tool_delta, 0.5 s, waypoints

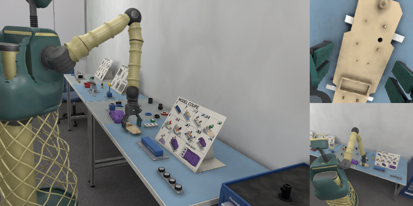R -121 593 1575, 0 100 0, -88 0 -48, 94. Base. Camera 1472, 1 26 97, 100 -6 0

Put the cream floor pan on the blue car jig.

R499501510500500499500 B500500500
